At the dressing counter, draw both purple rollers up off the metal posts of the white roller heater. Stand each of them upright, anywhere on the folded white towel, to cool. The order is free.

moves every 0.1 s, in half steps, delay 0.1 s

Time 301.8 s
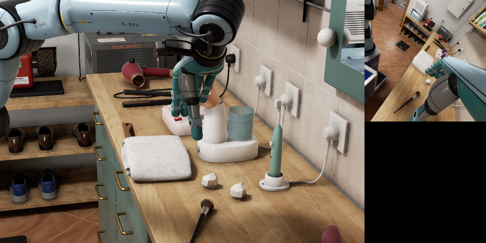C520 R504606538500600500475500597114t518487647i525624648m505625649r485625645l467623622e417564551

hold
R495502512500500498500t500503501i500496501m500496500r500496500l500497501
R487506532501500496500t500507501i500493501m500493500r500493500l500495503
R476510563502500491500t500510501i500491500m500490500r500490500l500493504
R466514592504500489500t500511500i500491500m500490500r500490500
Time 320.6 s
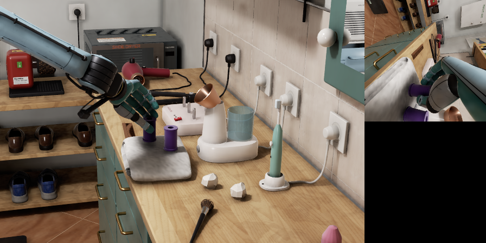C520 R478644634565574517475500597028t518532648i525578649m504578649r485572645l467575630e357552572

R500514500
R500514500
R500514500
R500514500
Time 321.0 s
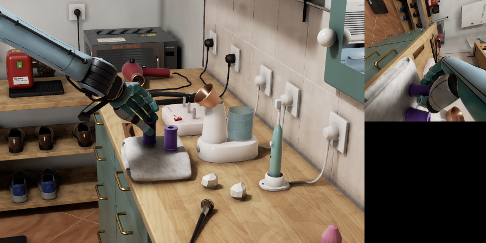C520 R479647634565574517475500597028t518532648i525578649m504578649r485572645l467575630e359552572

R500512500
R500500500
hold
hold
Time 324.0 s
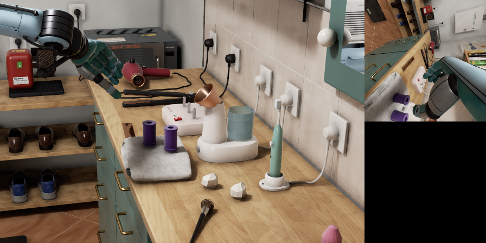C520 R457617628565574517475500597075t518509648i525602649m504602649r485603645l467605630e326556564

hold
hold
hold
hold
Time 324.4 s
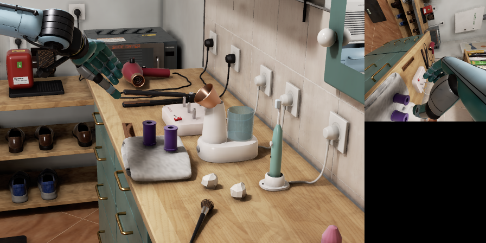C520 R457617628565574517475500597075t518509648i525602649m504602649r485603645l467605630e326556564

hold
hold
hold
hold
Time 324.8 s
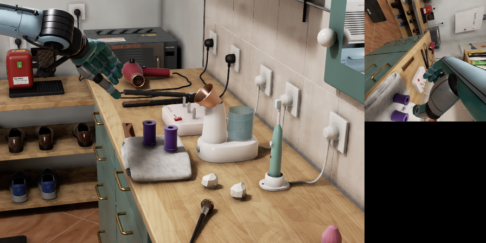C520 R457617628565574517475500597075t518509648i525602649m504602649r485603645l467605630e326556564

done
